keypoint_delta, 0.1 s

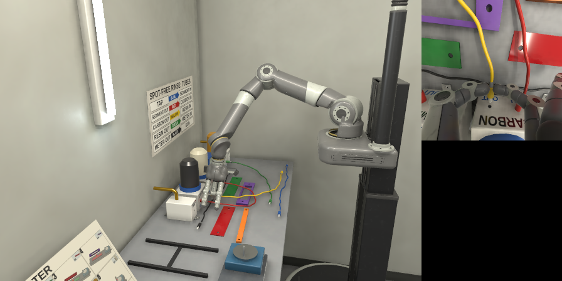R -2 734 1429, -9 100 3, -21 1 -98, 5, tips 0 -16 157, 30 125 156, 0 12 159, -30 126 155. Base. Camera 1570, -1 30 95, 100 3 0

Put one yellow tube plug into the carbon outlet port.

R494500501500500495502500505t500515491i500501499m500475484 B500500500
